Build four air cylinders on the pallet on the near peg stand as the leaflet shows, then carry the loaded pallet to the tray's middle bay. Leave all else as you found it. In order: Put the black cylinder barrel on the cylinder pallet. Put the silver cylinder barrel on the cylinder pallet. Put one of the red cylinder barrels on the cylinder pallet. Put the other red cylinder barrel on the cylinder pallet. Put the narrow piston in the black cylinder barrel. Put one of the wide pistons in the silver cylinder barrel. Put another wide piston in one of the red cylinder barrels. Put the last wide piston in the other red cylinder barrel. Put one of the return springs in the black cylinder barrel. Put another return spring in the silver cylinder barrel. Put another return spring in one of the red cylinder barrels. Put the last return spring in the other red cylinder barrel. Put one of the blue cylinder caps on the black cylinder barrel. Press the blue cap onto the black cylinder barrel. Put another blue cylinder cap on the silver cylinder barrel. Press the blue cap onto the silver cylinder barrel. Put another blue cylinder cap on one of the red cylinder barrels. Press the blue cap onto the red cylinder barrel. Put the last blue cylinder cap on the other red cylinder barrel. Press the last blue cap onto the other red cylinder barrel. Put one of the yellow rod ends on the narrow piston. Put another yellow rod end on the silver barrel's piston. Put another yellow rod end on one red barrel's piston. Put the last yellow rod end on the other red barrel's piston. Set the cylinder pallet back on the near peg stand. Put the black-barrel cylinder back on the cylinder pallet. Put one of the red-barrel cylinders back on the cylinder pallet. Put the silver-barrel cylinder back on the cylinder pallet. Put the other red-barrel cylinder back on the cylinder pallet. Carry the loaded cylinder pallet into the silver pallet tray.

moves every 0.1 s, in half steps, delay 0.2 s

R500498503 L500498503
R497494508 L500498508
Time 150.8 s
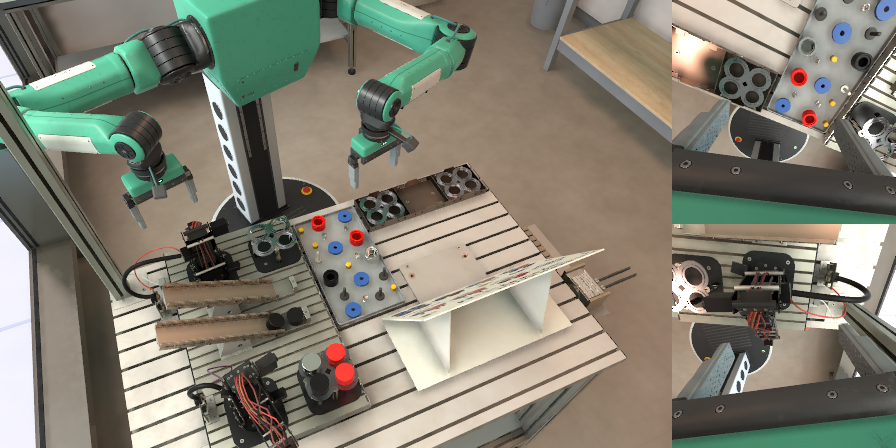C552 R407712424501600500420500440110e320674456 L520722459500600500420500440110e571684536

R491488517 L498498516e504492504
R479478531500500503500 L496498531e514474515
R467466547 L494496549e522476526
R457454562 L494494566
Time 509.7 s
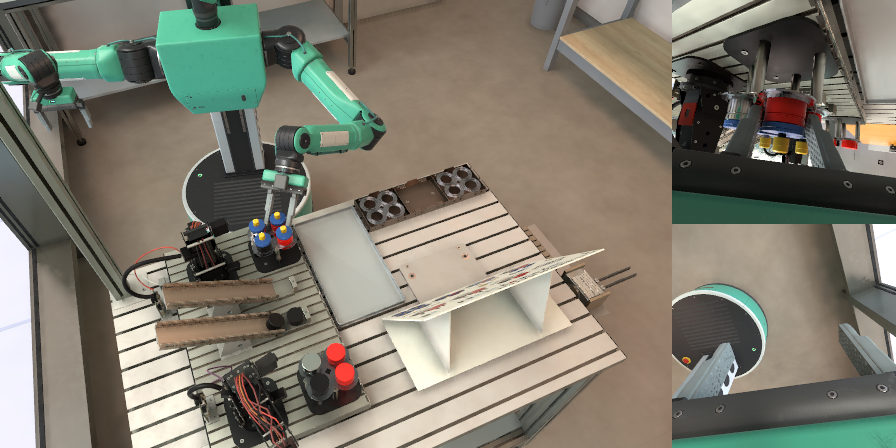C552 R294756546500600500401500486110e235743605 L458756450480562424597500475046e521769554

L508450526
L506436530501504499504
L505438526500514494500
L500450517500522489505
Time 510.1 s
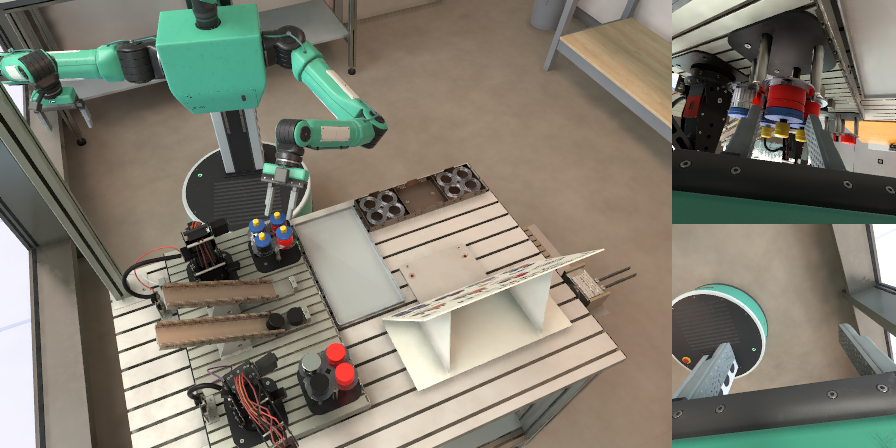C552 R294756546500600500401500486110e235743605 L459749454480562424597500475046e522764554

L494462511500528486500
L491470508500534483504
L493478507500536483500
L491484505500534483505
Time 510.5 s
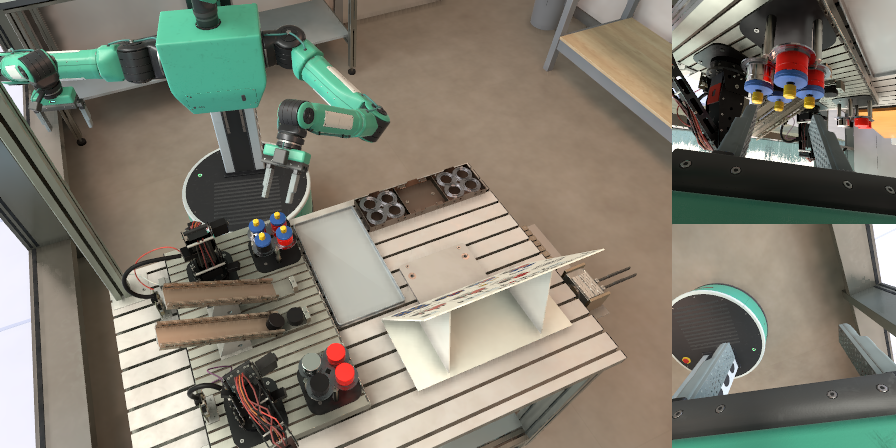C552 R294756546500600500401500486110e235743605 L458739457473564428590491458059e523758553

L490486504500534483500
L491490503500534483504
L493492501502534484500
L494494503503534483504
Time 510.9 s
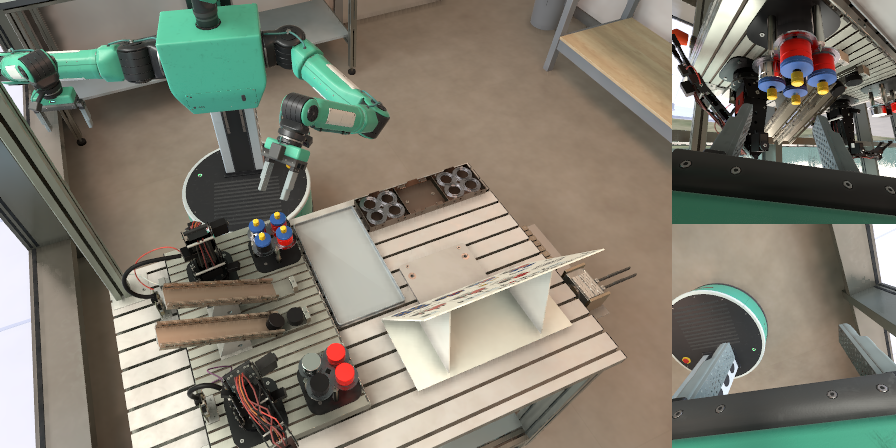C552 R294756546500600500401500486110e235743605 L456736458465569436577482439064e522754551

L491496503500536483500
L493496501500534483504
L494498500500534483500
L493498501500534483504
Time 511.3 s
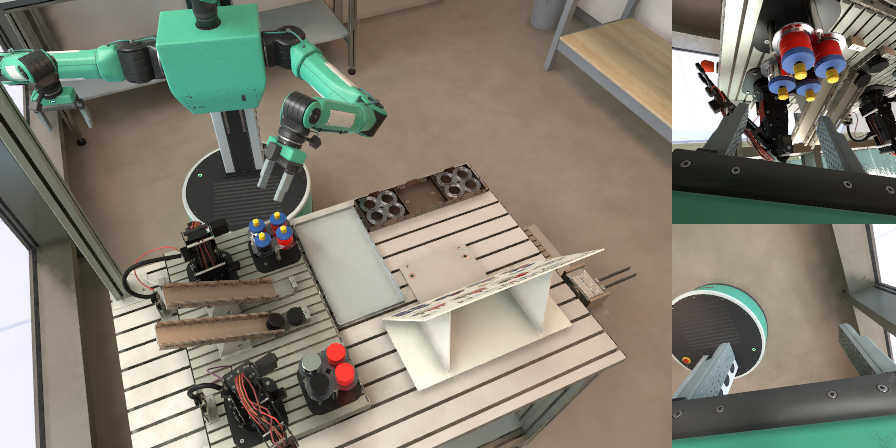C552 R294756546500600500401500486110e235743605 L454735457459575448553473419076e519749548

L494502503500534483500
L496500501500534483504
L497502500500534483500
L497504500502534482503
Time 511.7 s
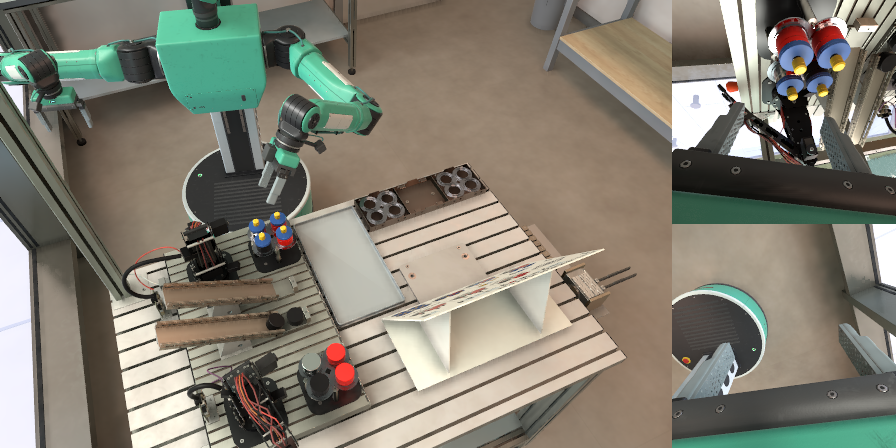C552 R294756546500600500401500486110e235743605 L453735457457581460527469409084e515744544

L496504498502534482500
L496504498500534483504
L497504500500534483500
L500506500500534483503
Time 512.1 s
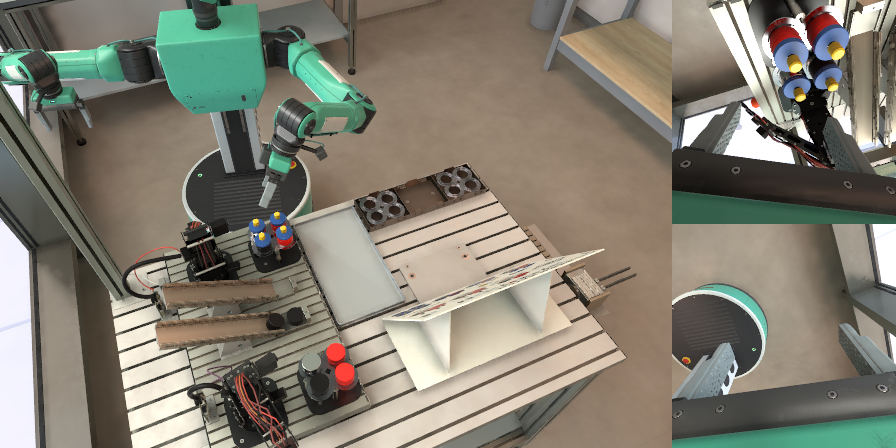C552 R294756546500600500401500486110e235743605 L452737456460587472498468405091e509739541

L500506497500534483500
L500506497500534483503
L500506497500534483500
L500508497500534483500
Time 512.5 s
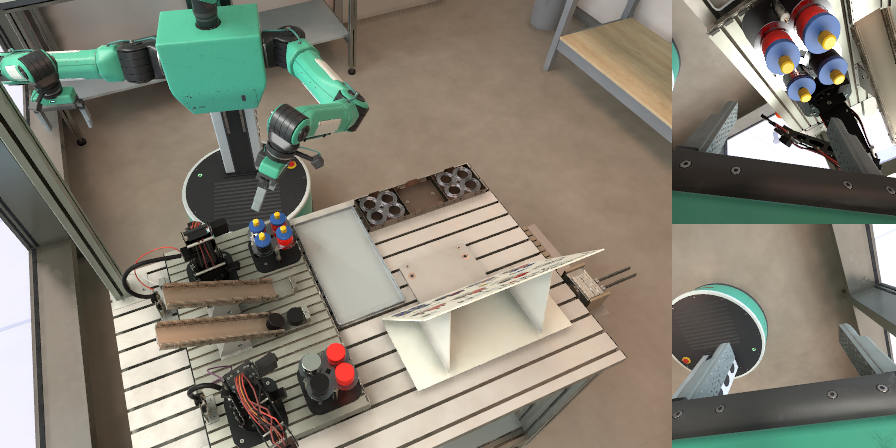C552 R294756546500600500401500486110e235743605 L451738455465592482470471409097e503734538

L500510497499534482500e473470492
L502510496499534482504e476462495
L502508496500534483500e469466491
L503510494500534483500
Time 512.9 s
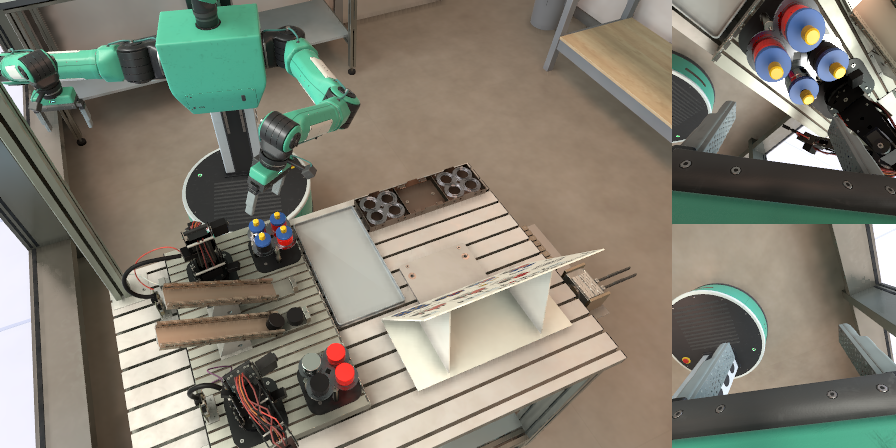C552 R294756546500600500401500486110e235743604 L451741454474596491444477420101e498728536

L503512494500534483500
L503514494500534483504
L504512496502532482500
L506510495500532483500
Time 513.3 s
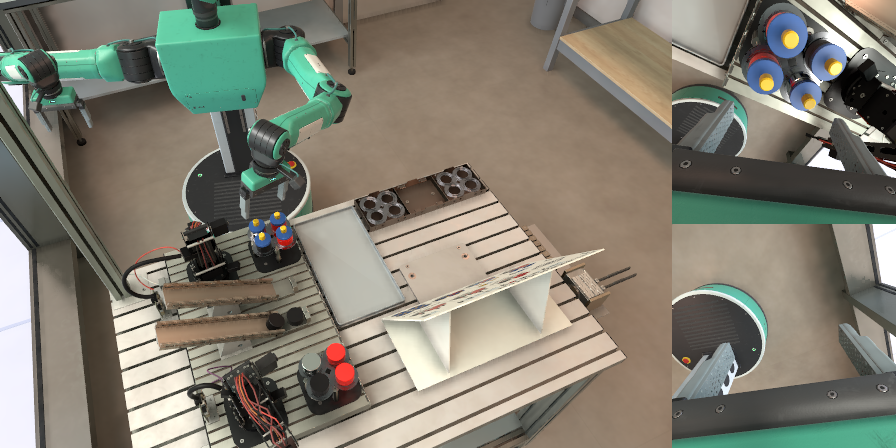C552 R294756546500600500401500486110e235742605 L451743452485599497423486438105e491724534

L506510495499528484500
L504510496500522489500
L503506497500516492500
L503504500
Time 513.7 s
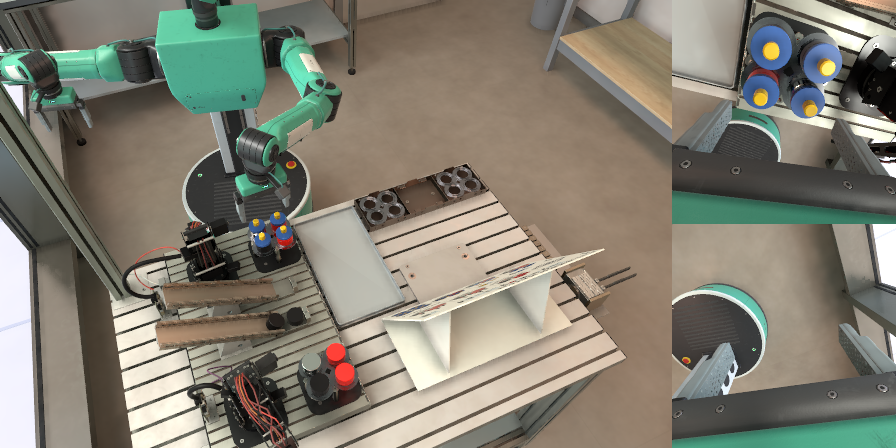C552 R294756546500600500401500486110e235742605 L452746451497600500410497456105e486723533

L503500503499502499500
hold
hold
hold
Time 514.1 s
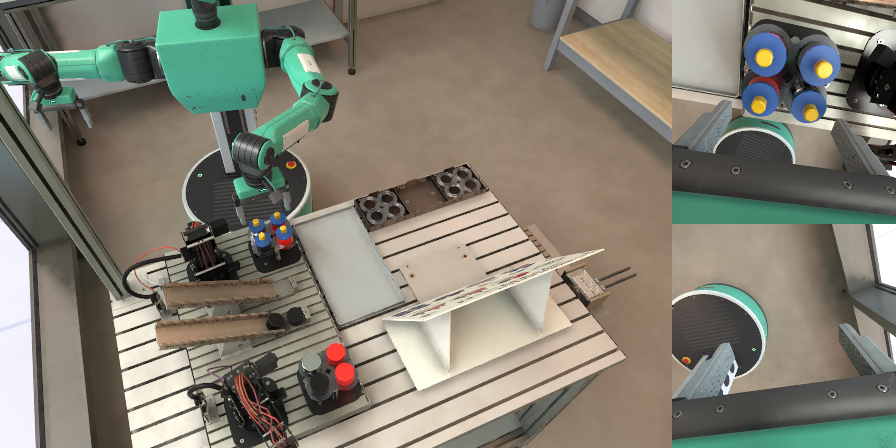C552 R294756546500600500401500486110e235742605 L452747450500600500408500462105e485722533

L501506501
L501514501
L503528503
L501538504
L500540503
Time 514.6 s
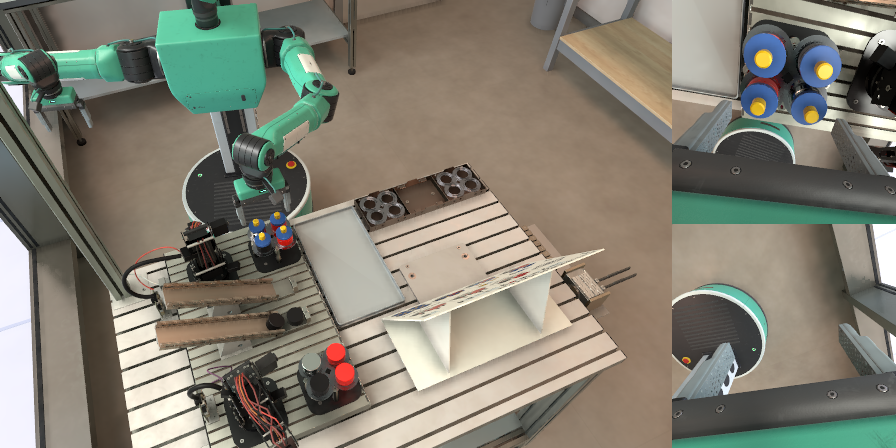C552 R294756546500600500401500486110e235742605 L452749450500600500408500461105e486724532

L500534503
L503524503
L503512503500500500500
L501506501
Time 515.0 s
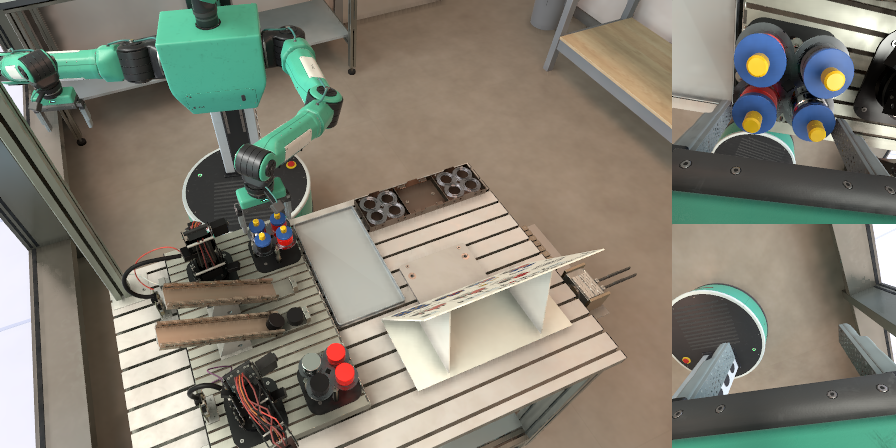C552 R294756546500600500401500486110e235742605 L452758450500600500408500461105e489729533

hold
hold
hold
L503500503
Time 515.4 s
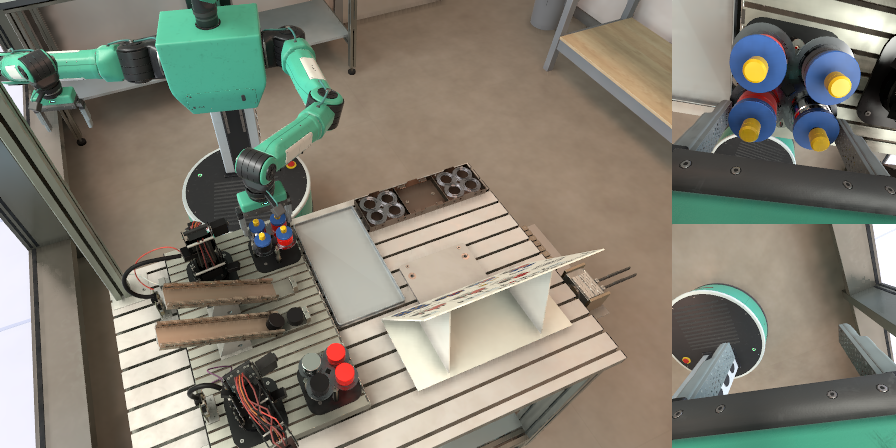C552 R294756546500600500401500486110e235742605 L452759450500600500408500461105e489730532

L503502503
L503506503
L501506504
L501504504
L501502501
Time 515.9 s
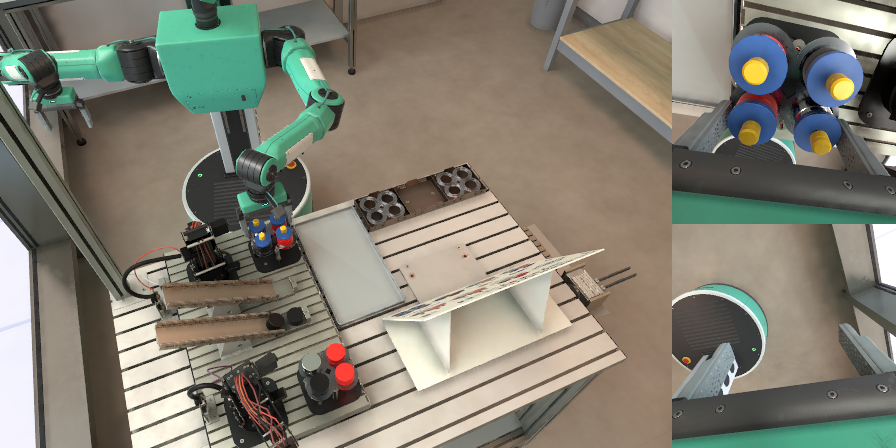C552 R294756546500600500401500486110e235742605 L452760450500600500408500461105e489730533

L501502501
hold
hold
L501504501500500500480
hold
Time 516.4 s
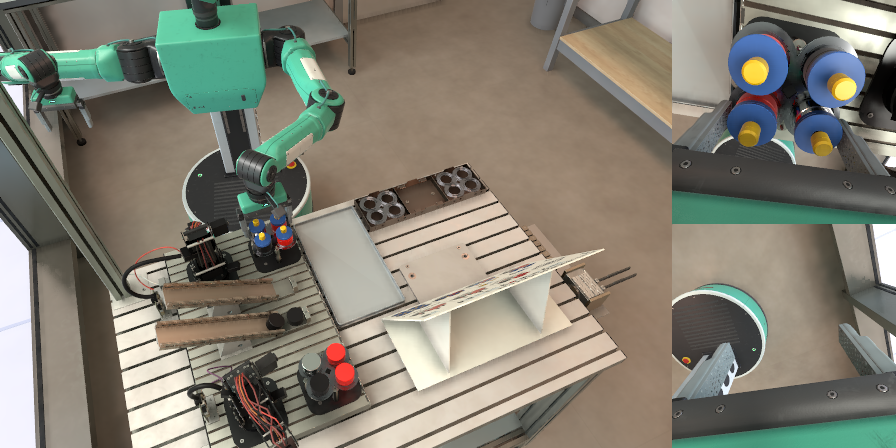C552 R294756546500600500401500486110e235742605 L452760450500600500408500461105e489730533

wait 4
L501502501
L501500501
L501498501
L501496501
L503494503
L501492504
